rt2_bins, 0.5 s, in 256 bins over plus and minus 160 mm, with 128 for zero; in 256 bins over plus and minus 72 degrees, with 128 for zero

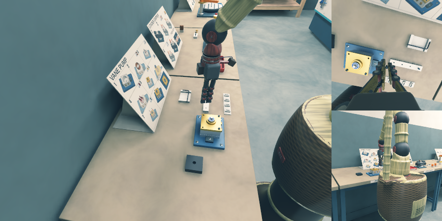R 506 -164 102, 1 -1 -100, 20 -98 1, 7. Camera 585 487 613, 11 -73 -67, -99 -11 -4

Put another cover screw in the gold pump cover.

0 138 211 150 127 128 173 255
